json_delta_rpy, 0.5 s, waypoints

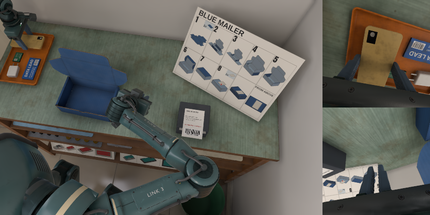R 492 -147 129, 64 -3 -77, 4 100 -1, 10. L 544 478 47, 0 0 -100, -93 -36 0, 68. Base. Camera 146 -380 984, 36 17 -92, 44 -90 1

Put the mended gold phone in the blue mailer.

{"right": {"position": {"x": -0.2, "y": -0.1, "z": 0.1}}, "left": {"position": {"x": -58.9, "y": -28.1, "z": 48.9}, "rotation": {"roll": 0.0, "pitch": 0.3, "yaw": -1.4}, "grip": 0.55}, "base": {"forward": -0.1, "left": 0.0, "turn_left": 0.0}}
